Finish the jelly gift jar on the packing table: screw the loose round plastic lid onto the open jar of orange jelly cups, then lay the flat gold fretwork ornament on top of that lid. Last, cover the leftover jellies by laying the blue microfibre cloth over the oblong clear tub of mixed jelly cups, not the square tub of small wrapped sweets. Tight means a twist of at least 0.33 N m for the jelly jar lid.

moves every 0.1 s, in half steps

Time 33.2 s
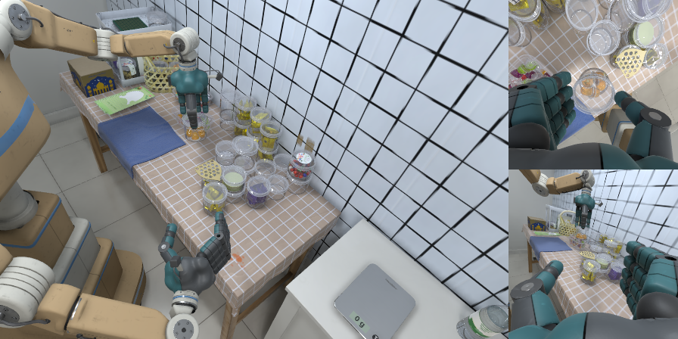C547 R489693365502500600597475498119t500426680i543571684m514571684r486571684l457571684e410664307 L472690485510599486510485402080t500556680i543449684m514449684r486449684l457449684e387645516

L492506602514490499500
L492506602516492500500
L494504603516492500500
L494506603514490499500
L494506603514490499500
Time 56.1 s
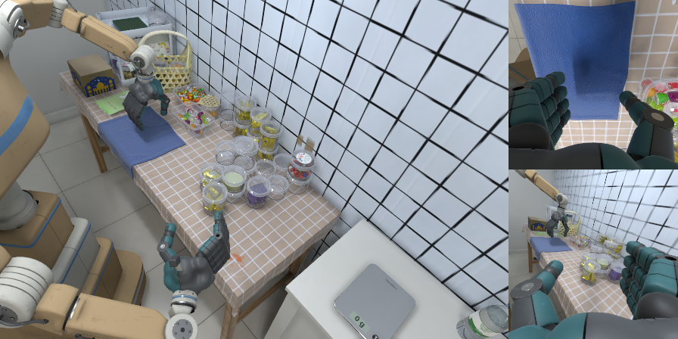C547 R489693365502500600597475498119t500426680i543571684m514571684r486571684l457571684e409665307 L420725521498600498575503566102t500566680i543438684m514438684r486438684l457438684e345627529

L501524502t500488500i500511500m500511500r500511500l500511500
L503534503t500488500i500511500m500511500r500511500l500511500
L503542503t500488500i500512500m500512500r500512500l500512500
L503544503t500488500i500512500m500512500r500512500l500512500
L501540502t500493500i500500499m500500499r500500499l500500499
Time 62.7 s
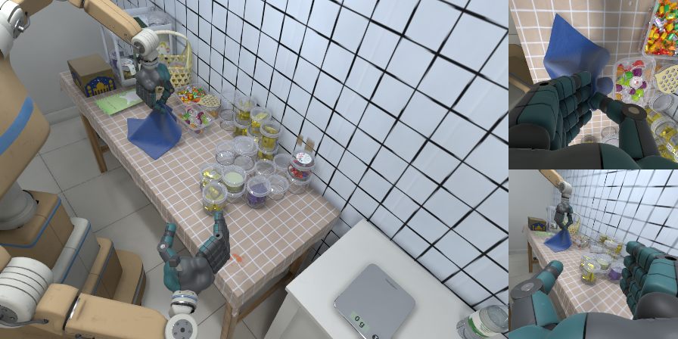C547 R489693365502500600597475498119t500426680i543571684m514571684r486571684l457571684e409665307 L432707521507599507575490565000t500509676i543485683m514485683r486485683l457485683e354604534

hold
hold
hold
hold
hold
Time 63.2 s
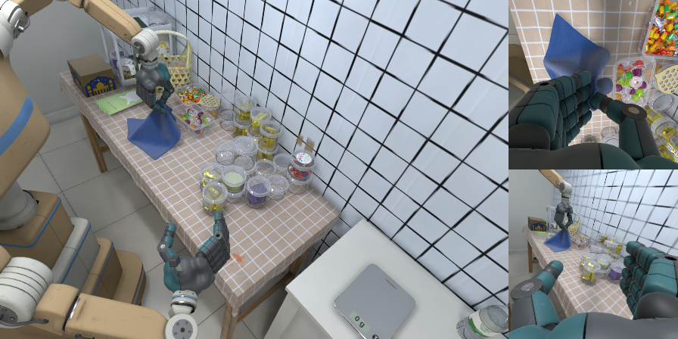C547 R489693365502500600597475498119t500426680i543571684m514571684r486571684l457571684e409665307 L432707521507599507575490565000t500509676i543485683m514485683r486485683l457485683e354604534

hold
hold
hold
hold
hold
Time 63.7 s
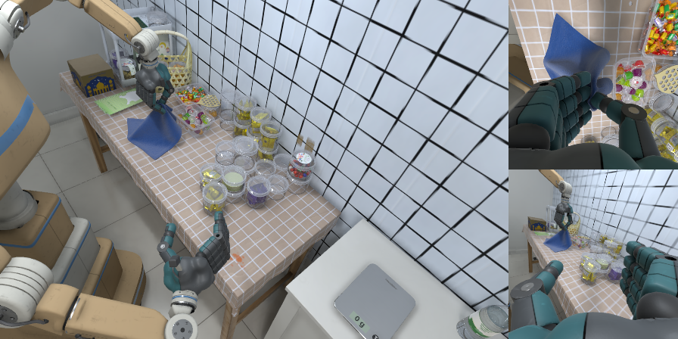C547 R489693365502500600597475498119t500426680i543571684m514571684r486571684l457571684e409665307 L432707521507599507575490565000t500509676i543485683m514485683r486485683l457485683e354604534

hold
hold
hold
hold
hold
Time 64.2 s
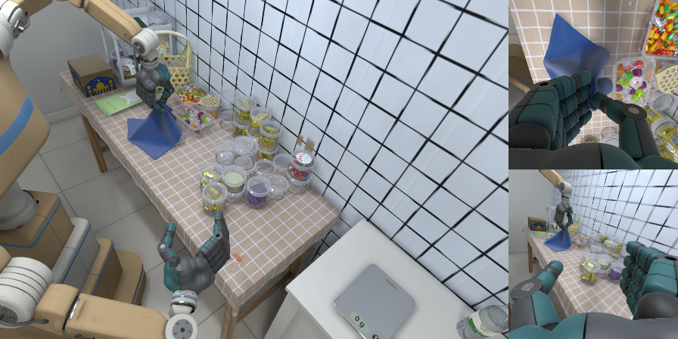C547 R489693365502500600597475498119t500426680i543571684m514571684r486571684l457571684e409665307 L432707521507599507575490565000t500509676i543485683m514485683r486485683l457485683e354604534

hold
hold
hold
hold
hold
hold
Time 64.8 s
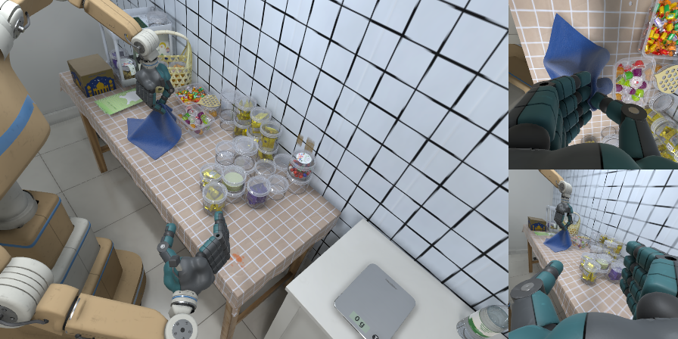C547 R489693365502500600597475498119t500426680i543571684m514571684r486571684l457571684e409665307 L432707521507599507575490565000t500509676i543485683m514485683r486485683l457485683e354604534

hold
hold
L497494500
L505492503500500497500
L516488507502500496500
L533482515505500496500
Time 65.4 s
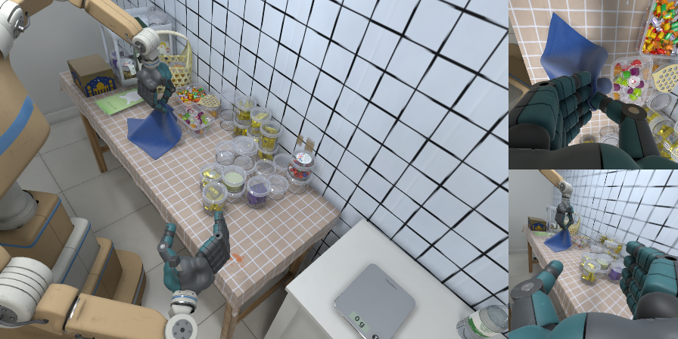C547 R489693365502500600597475498119t500426680i543571684m514571684r486571684l457571684e409665307 L433706522508599507575489565000t500509676i543485683m514485683r486485683l457485683e355605534

L546476519505500496500
L559474525505500493500
L565472529508500491500
L565476532508500491500i500508497
L565482535510500490500m500508497r500508497
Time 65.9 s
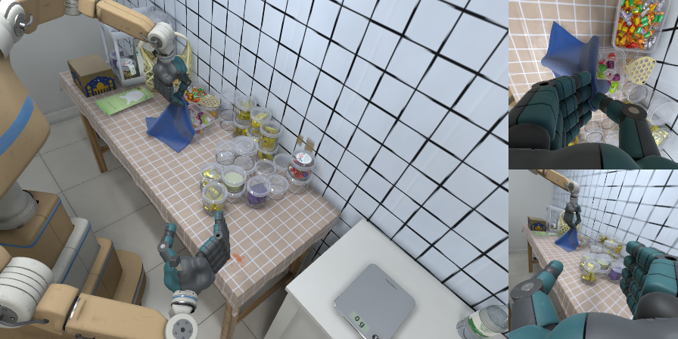C547 R489693365502500600597475498119t500426680i543571684m514571684r486571684l457571684e409665307 L451701530514598513574481564000t500509676i543485683m514485683r486485683l457486683e361617533

L559492537511500488500
L554498541510500487500
L547504542510500487500
L542512538511500488500
L532522530511500488500t500487494
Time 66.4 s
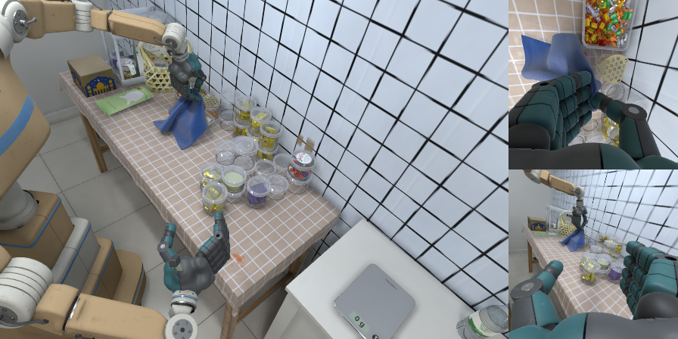C547 R489693365503500600597475498119t500426680i543571684m514571684r486571684l457571684e409665307 L466702541523595520572469562000t500509676i543486683m514486683r486486683l457486683e368630528

L523532522510500490500
L514538514507500492500
L509540508507500492500
L506538508
L505534506505500496500r500508497
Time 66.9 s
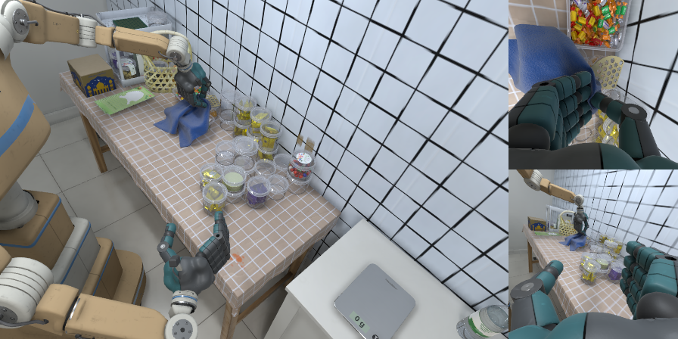C547 R489693365502500600597475498119t500426680i543571684m514571684r486571684l457571684e409665307 L472713546529592525570462561000t500509676i543486683m514486683r486486683l457486683e370642523

L503522503505500496500
L498512501m500508497
L497502500
L497498500500500497500l500508497
hold
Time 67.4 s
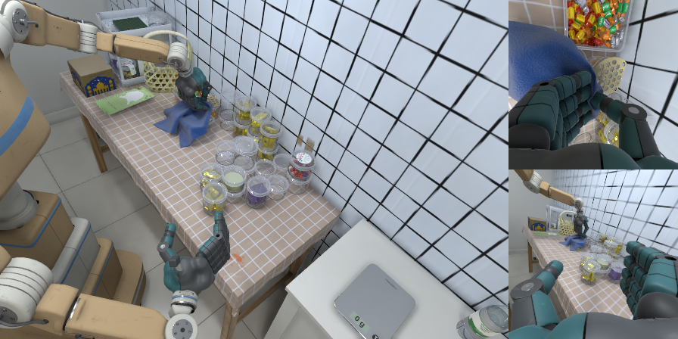C547 R489693365502500600597475498119t500426680i543571684m514571684r486571684l457571684e409665307 L472717546531591527569459560000t500509676i543486683m514486683r486486683l457486683e370645521

hold
hold
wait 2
L500496497
L503496497498500501500
L507498499498500504500
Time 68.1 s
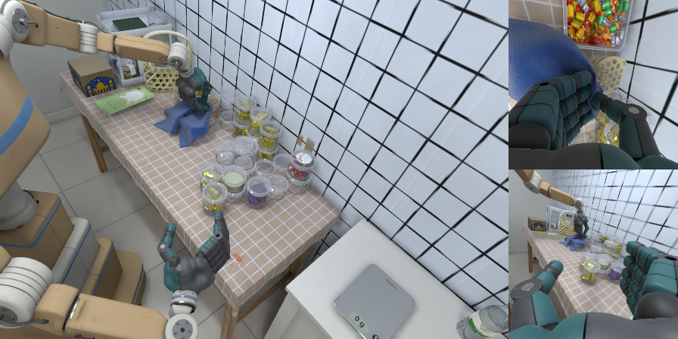C547 R489693365502500600597475498119t500426680i543571684m514571684r486571684l457571684e409665307 L473718546531592526569460560000t500509676i543486683m514486683r486486683l457486683e371645521

L510500500498500504500
L512500498497500503500
L509500498497498503500
L509498498
L504498499498500501500
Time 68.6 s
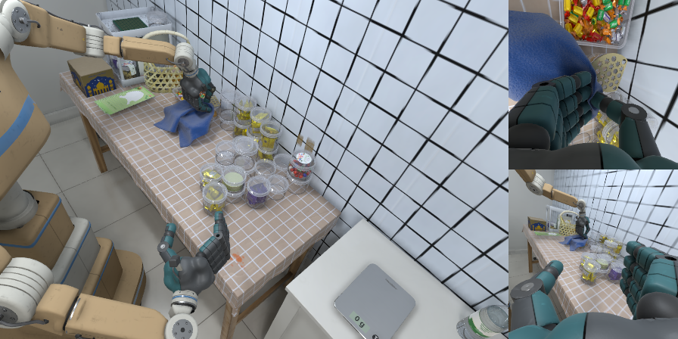C547 R489693365502500600597475498119t500426680i543571684m514571684r486571684l457571684e409665307 L476719547527593524570464562000t500509676i543486683m514486683r486486683l457486683e376647519

hold
hold
hold
hold
hold
hold
hold
hold
L497494497
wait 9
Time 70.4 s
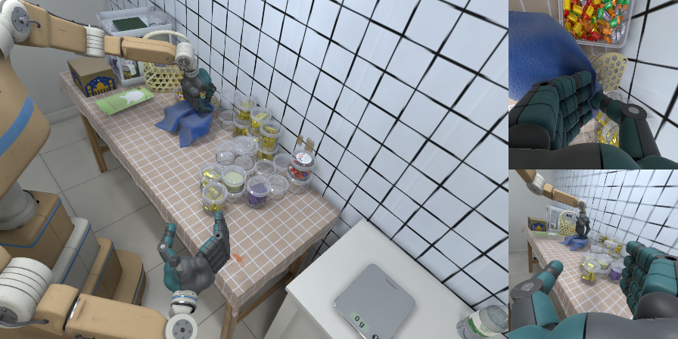C547 R489693365502500600597475498119t500426680i543571684m514571684r486571684l457571684e409665307 L477719546527593523570464561000t500509676i543486683m514486683r486486683l457486683e377647518

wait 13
Li500508497
Lt500492496i500505498m500505498r500505498l500505498
Lt500507502i500495500m500495500r500495500l500495500
Lt500521504i500486501m500486501r500486501l500486501
Lt500524505i500485501m500485501r500485501l500485501
Lt500522504m500487501r500487501
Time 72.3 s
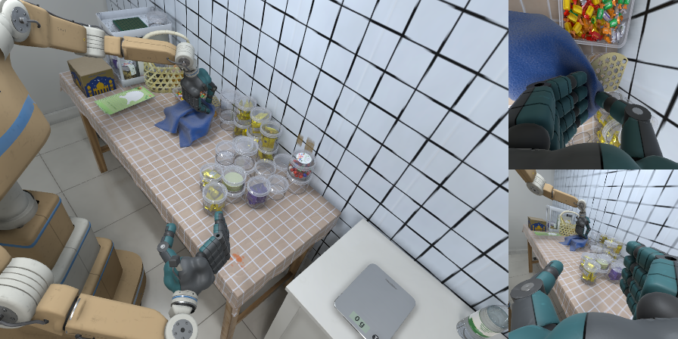C547 R489693365502500600597475498119t500426680i543571684m514571684r486571684l457571684e409665307 L477719546527593523570464561021t500521679i543475683m514475683r486475683l457475683e377647518

Lt500513502m500494500r500494500
Lt500506501m500498500r500498500
Lt500502500
hold
hold
L496488498
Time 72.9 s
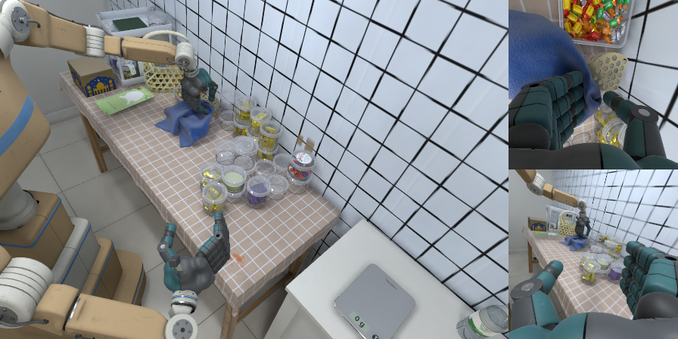C547 R489693365502500600597475498119t500426680i543571684m514571684r486571684l457571684e409665307 L477719546527593523570464562037t500533681i543470684m514470684r486470684l457470684e377647518

L495476497
L492458493
L490444490
L489436486
L484432477500500503500
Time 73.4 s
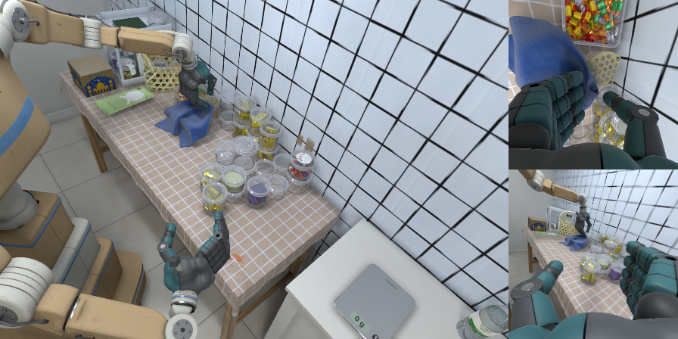C547 R489693365502500600597475498119t500426680i543571684m514571684r486571684l457571684e409665307 L475708545527593524570464561037t500533681i543470684m514470684r486470684l457470684e374640523

L478428464497500505500
L474428449493500508500
L470430437492500509500
L469430433490500510500
L470430429489500512500
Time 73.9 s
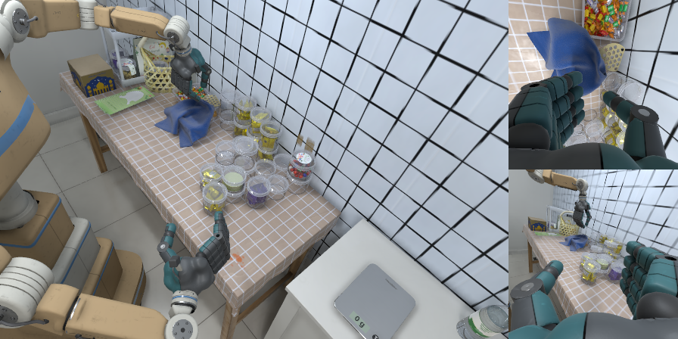C547 R489693365502500600597475498119t500426680i543571684m514571684r486571684l457571684e409665307 L468690531521596519572472563037t500533681i543470684m514470684r486470684l457470684e372625530

L474434426489500512500
L475438428489500512500
L477446434489500512500
L482458450492500509500
L486472467494500505500
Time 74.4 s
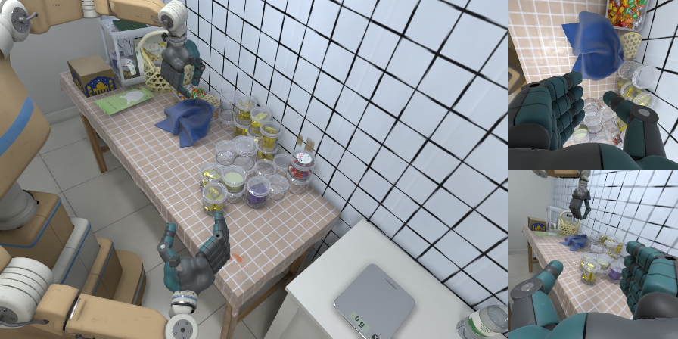C547 R489693365502500600597475498119t500426680i543571684m514571684r486571684l457571684e409665307 L463676514512599511574483565037t500533681i543470684m514470684r486470684l457470684e376617531

L493484485
L495492497
hold
hold
hold
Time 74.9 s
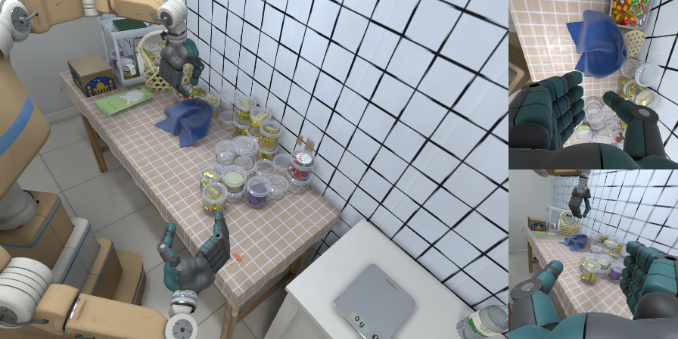C547 R489693365502500600597475498119t500426680i543571684m514571684r486571684l457571684e409665307 L462674511511599509574486565037t500533681i543470684m514470684r486470684l457470684e376616531

hold
hold
hold
hold
hold
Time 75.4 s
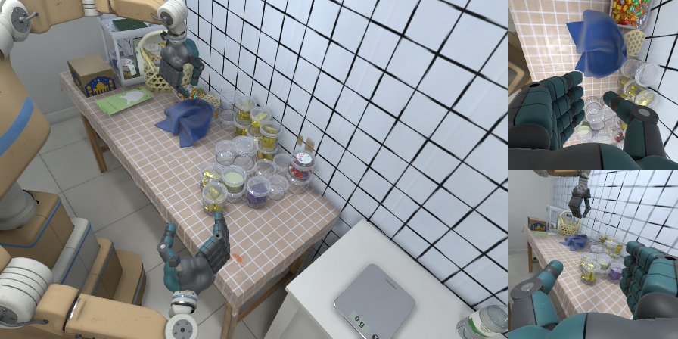C547 R489693365502500600597475498119t500426680i543571684m514571684r486571684l457571684e409665307 L462674511511599509575486565037t500533681i543470684m514470684r486470684l457470684e376616531

done
